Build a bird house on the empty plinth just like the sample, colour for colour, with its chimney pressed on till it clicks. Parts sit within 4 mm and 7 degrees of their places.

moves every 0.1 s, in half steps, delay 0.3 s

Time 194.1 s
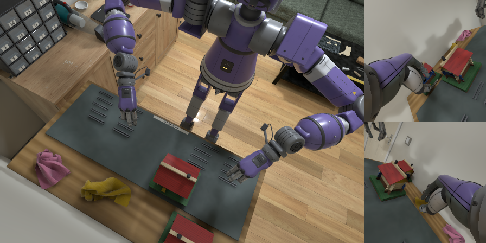C562 R470692350503593462508462408015t515532625i523561626m507562625r490540566e451629457 L568688297471594481579535551020t514471624i524436626m506436626r490459566e669643343

hold
hold
hold
hold
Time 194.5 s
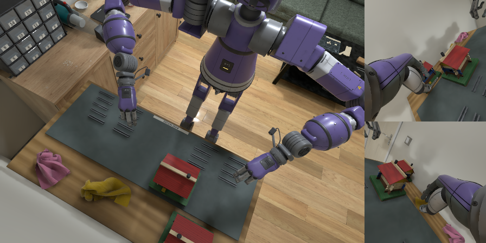C562 R470692349503593463508462408015t515532625i523561626m507562625r490540566e451630457 L573692297467592480579538547020t514471624i524436626m506436626r490459566e674638348

hold
hold
hold
hold
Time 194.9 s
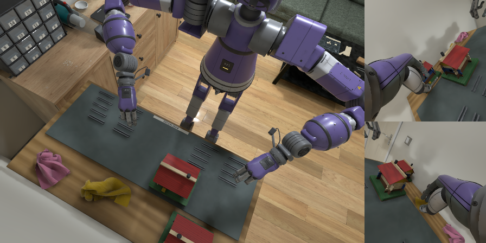C562 R470692349503593463508462408015t515532625i523561626m507562625r490540566e451629457 L573692297467593481579538547020t514471624i524436626m506436626r490459566e674638347

hold
hold
hold
hold
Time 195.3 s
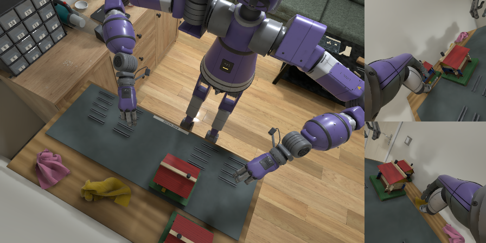C562 R470692349503593463508462408015t515532625i523561626m507562625r490540566e451629457 L573692297467593481579538548020t514471624i524436626m506436626r490459566e674638347

done
